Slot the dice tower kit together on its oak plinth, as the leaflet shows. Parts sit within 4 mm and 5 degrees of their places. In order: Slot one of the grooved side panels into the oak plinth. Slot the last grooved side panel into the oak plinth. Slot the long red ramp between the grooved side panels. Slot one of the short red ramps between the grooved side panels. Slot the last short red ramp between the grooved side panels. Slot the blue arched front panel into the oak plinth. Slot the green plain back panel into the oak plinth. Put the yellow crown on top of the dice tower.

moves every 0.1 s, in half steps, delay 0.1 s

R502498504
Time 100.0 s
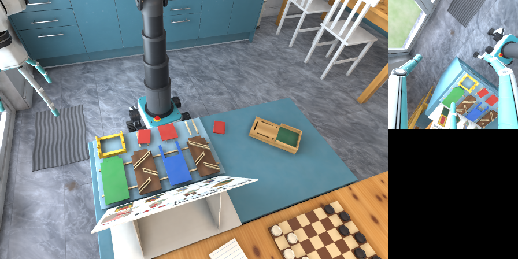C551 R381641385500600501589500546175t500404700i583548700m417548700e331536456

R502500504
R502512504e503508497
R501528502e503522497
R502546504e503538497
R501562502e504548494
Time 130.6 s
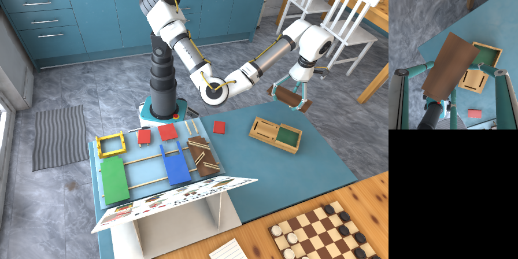C551 R615669438507599509440512421092t500438702i541524699m460524699e531639409

B503501553
B503501545
B503501537
B502500529
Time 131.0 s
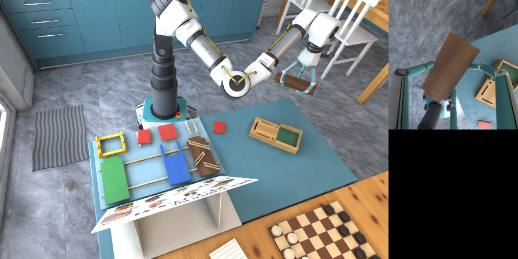C551 R626669460506599510452512413092t500438702i541524699m460524699e547639419

B501500521
B500500512
hold
hold
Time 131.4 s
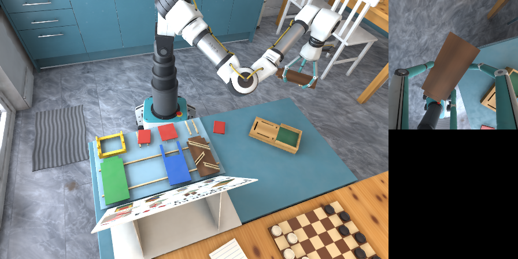C551 R629669466506599510455512411092t500438702i541524699m460524699e552639422

hold
hold
R495496493504492505500e497484484
R492494482510484509500e496466469
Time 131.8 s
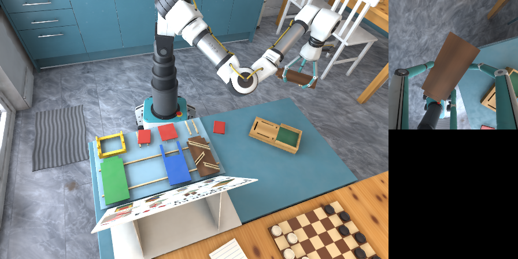C551 R629669466505599511456512411092t500438702i541524699m460524699e552639422

R488494466518472516500e493446453
R482496453525462522500e490434447
R476494445534454523500e487430445
R471494436542450521500e486432447
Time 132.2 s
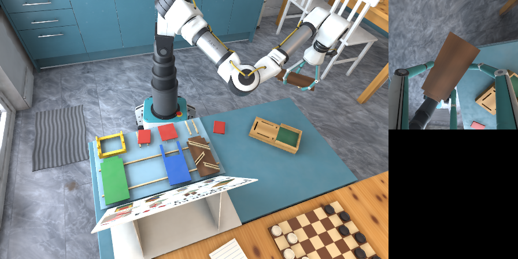C551 R626669461492597521471518406092t500438702i541524699m460524699e551630414

R468494431551450517500e481436450
R466496425556450513500e481442456
R465496424561454506500e481450460
R464494422565456498500e482460469
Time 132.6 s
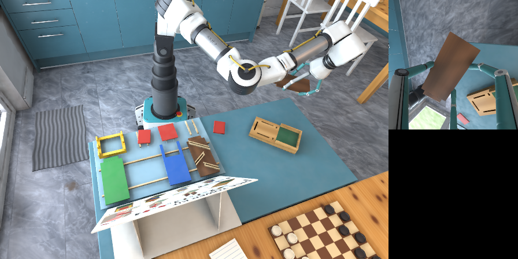C551 R620668451476587543493542410092t500438702i541524699m460524699e547621407

R464494422568462490500e478476475
R464494422568466482500e482500484
R462498421568474475500e477516486
R458500422566478467500
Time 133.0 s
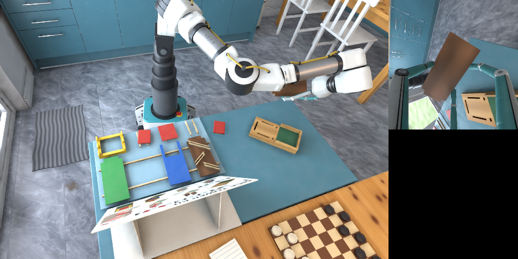C551 R614667440471569566513571431092t500438702i541524699m460524699e543619403

R456502423564484462500
R456500423562490456500
R455500426557494450500
R453498427552500445500
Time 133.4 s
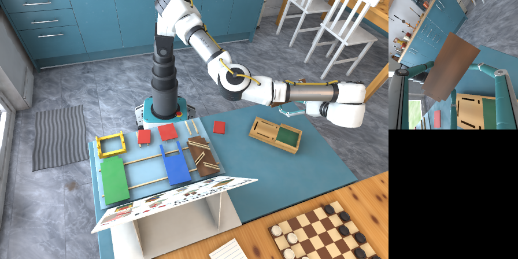C551 R609666430477552582532584456091t500438702i541524699m460524699e538621400

R452496429548504440500
R450496430543510438500
R450498434537514434500
R450500439532516432500
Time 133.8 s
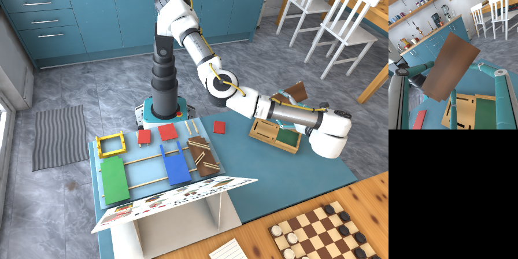C551 R603665419495532595560576477091t500438702i541524699m460524699e525624393

R451500441526520430500
R452498440521522428500
R452496440517526428500
R453494442510526428500
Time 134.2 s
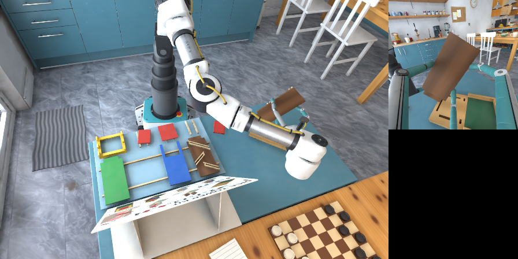C551 R597665409515517597583552478091t500438702i541523699m460524699e511624387

R455494445504528429500e427504481
R459498450501528432500e431520491
R464514457499524442500e446546506
R471532467497520453500e465564515
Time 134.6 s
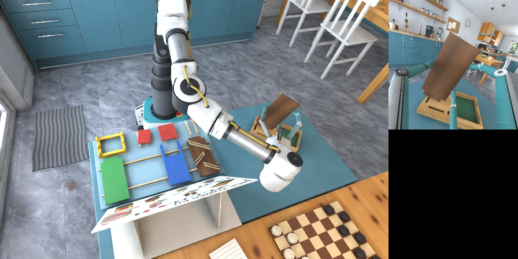C551 R592664401534507594592520466091t500438702i541523699m460524699e499624384

R480546478498514470500e491576525
R488552492e511574530
R491540499e519560529
R495524504e520542522
